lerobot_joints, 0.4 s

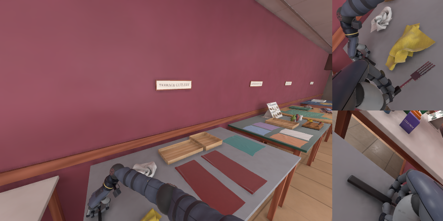R joints 58 12 -48 43 79 -71 -67, 652 -82 2, 0 0 -100, 17 99 0, 3, tips 18 33 106, 18 59 108, 6 44 65, -10 41 58, -22 40 53. L joints 48 26 -72 134 29 -92 53, 363 -13 102, 0 0 -100, -80 59 0, 0, tips 15 -42 122, 20 -51 124, 4 -56 126, -12 -48 121, -27 -52 109. Torso joints 685. Base. Head -41 14. Camera 121 -62 646, 73 -64 -25, -66 -75 0
{"right_j1.pos": 58.4, "right_j2.pos": 12.2, "right_j3.pos": -48.3, "right_j4.pos": 42.9, "right_j5.pos": 79.0, "right_j6.pos": -70.6, "right_j7.pos": -66.9, "right_grip.pos": 3, "right_thumb_x.pos": 17.9, "right_thumb_y.pos": 33.4, "right_thumb_z.pos": 106.1, "right_index_x.pos": 18.3, "right_index_y.pos": 58.6, "right_index_z.pos": 107.7, "right_middle_x.pos": 6.3, "right_middle_y.pos": 43.6, "right_middle_z.pos": 64.8, "right_ring_x.pos": -9.7, "right_ring_y.pos": 41.0, "right_ring_z.pos": 58.0, "right_little_x.pos": -21.6, "right_little_y.pos": 40.4, "right_little_z.pos": 52.6, "left_j1.pos": 48.4, "left_j2.pos": 25.7, "left_j3.pos": -71.8, "left_j4.pos": 134.2, "left_j5.pos": 29.0, "left_j6.pos": -91.8, "left_j7.pos": 52.9, "left_grip.pos": 0, "left_thumb_x.pos": 14.6, "left_thumb_y.pos": -41.7, "left_thumb_z.pos": 122.0, "left_index_x.pos": 20.3, "left_index_y.pos": -50.8, "left_index_z.pos": 123.6, "left_middle_x.pos": 3.6, "left_middle_y.pos": -56.2, "left_middle_z.pos": 126.1, "left_ring_x.pos": -12.2, "left_ring_y.pos": -47.5, "left_ring_z.pos": 120.8, "left_little_x.pos": -27.3, "left_little_y.pos": -52.0, "left_little_z.pos": 109.4, "t1.pos": 684.5, "forward.pos": 0.0, "left.pos": 0.0, "turn_left.pos": 0.0, "pan.pos": -41.2, "tilt.pos": 14.3}

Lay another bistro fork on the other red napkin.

{"right_j1.pos": 59.0, "right_j2.pos": 13.2, "right_j3.pos": -48.1, "right_j4.pos": 45.7, "right_j5.pos": 78.8, "right_j6.pos": -72.1, "right_j7.pos": -64.6, "right_grip.pos": 0, "right_thumb_x.pos": 18.3, "right_thumb_y.pos": 36.2, "right_thumb_z.pos": 104.4, "right_index_x.pos": 19.0, "right_index_y.pos": 55.4, "right_index_z.pos": 105.9, "right_middle_x.pos": 6.3, "right_middle_y.pos": 44.6, "right_middle_z.pos": 64.1, "right_ring_x.pos": -10.7, "right_ring_y.pos": 41.9, "right_ring_z.pos": 57.2, "right_little_x.pos": -21.2, "right_little_y.pos": 40.4, "right_little_z.pos": 52.5, "left_j1.pos": 48.4, "left_j2.pos": 25.7, "left_j3.pos": -71.9, "left_j4.pos": 134.2, "left_j5.pos": 29.0, "left_j6.pos": -91.8, "left_j7.pos": 52.9, "left_grip.pos": 0, "left_thumb_x.pos": 17.1, "left_thumb_y.pos": -54.7, "left_thumb_z.pos": 116.7, "left_index_x.pos": 20.4, "left_index_y.pos": -44.9, "left_index_z.pos": 120.8, "left_middle_x.pos": 4.3, "left_middle_y.pos": -48.5, "left_middle_z.pos": 122.1, "left_ring_x.pos": -12.2, "left_ring_y.pos": -47.8, "left_ring_z.pos": 120.8, "left_little_x.pos": -27.2, "left_little_y.pos": -51.9, "left_little_z.pos": 109.4, "t1.pos": 684.6, "forward.pos": 0.1, "left.pos": 0.0, "turn_left.pos": 0.0, "pan.pos": -41.2, "tilt.pos": 14.5}
